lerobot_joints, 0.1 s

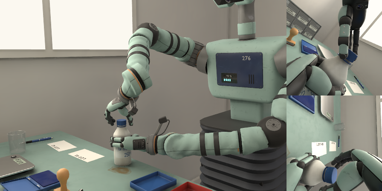R joints 114 27 -123 67 149 -124 146, 526 -190 144, -51 -24 -83, 43 -90 0, 53, tips 13 6 105, 20 72 105, 5 73 105. L joints 54 6 -58 64 -144 -5 -85, 522 -212 84, -12 -99 -7, -99 12 -1, 29, tips 14 -18 102, 17 -62 103, 2 -58 104. Torso joints 230. Camera 1099 522 365, -68 -72 -14, -72 69 -2
{"right_j1.pos": 113.9, "right_j2.pos": 26.7, "right_j3.pos": -123.2, "right_j4.pos": 67.2, "right_j5.pos": 148.9, "right_j6.pos": -123.9, "right_j7.pos": 146.1, "right_grip.pos": 66, "right_thumb_x.pos": 12.7, "right_thumb_y.pos": 6.4, "right_thumb_z.pos": 104.8, "right_index_x.pos": 19.9, "right_index_y.pos": 72.3, "right_index_z.pos": 105.5, "right_middle_x.pos": 5.3, "right_middle_y.pos": 72.6, "right_middle_z.pos": 105.3, "left_j1.pos": 53.8, "left_j2.pos": 6.3, "left_j3.pos": -58.2, "left_j4.pos": 63.5, "left_j5.pos": -143.9, "left_j6.pos": -4.8, "left_j7.pos": -84.7, "left_grip.pos": 36, "left_thumb_x.pos": 13.7, "left_thumb_y.pos": -18.4, "left_thumb_z.pos": 102.2, "left_index_x.pos": 16.7, "left_index_y.pos": -61.5, "left_index_z.pos": 103.2, "left_middle_x.pos": 2.4, "left_middle_y.pos": -57.9, "left_middle_z.pos": 104.4, "t1.pos": 230.0}

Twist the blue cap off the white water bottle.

{"right_j1.pos": 113.9, "right_j2.pos": 26.8, "right_j3.pos": -123.2, "right_j4.pos": 67.2, "right_j5.pos": 148.7, "right_j6.pos": -123.8, "right_j7.pos": 146.1, "right_grip.pos": 66, "right_thumb_x.pos": 12.8, "right_thumb_y.pos": 6.9, "right_thumb_z.pos": 104.8, "right_index_x.pos": 19.8, "right_index_y.pos": 71.6, "right_index_z.pos": 105.5, "right_middle_x.pos": 5.3, "right_middle_y.pos": 71.3, "right_middle_z.pos": 105.3, "left_j1.pos": 53.9, "left_j2.pos": 6.2, "left_j3.pos": -58.5, "left_j4.pos": 63.1, "left_j5.pos": -143.7, "left_j6.pos": -5.0, "left_j7.pos": -84.4, "left_grip.pos": 17, "left_thumb_x.pos": 18.5, "left_thumb_y.pos": -63.1, "left_thumb_z.pos": 79.1, "left_index_x.pos": 16.5, "left_index_y.pos": -28.1, "left_index_z.pos": 90.4, "left_middle_x.pos": 3.6, "left_middle_y.pos": -41.8, "left_middle_z.pos": 97.3, "t1.pos": 229.7}
